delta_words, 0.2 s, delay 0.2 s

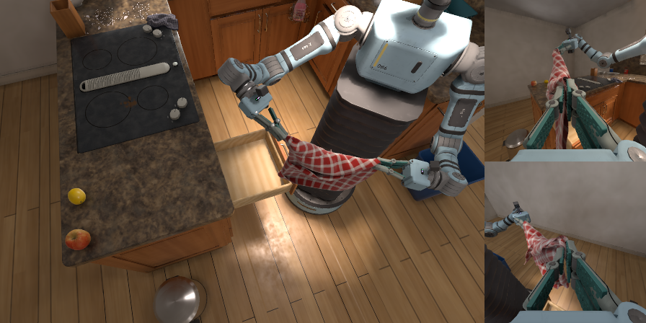R 114 663 417, 64 39 -66, -73 1 -69, 3. L 432 758 359, -96 -7 26, 26 1 97, 3. Camera 1970, 0 90 44, 100 0 0

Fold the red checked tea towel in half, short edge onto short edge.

R up 12 near 23 tipaway 3 cw 4 tipleft 3 open 3 L left 2 down 31 away 25 tipaway 1 ccw 4 tipleft 3 close 3
